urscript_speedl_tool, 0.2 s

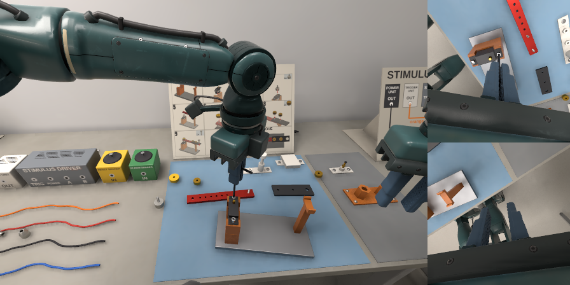R 291 261 192, 0 100 -1, 96 -1 -27, 26. L 44 289 270, 0 100 0, 58 0 81, 3. Base. Head -6 37. Camera 1301, 0 60 80, 100 0 0

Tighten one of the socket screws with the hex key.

speedl(in_tool([0.000, 0.000, 0.000, 0.00, 0.00, 0.00]), a=5) # right
rq_move(194) # right
speedl(in_tool([0.000, 0.000, 0.025, 0.00, 0.00, 0.00]), a=5) # left
rq_move(255) # left
set_base([0.000, 0.000, 0.00])
set_head([0.00, 0.00])
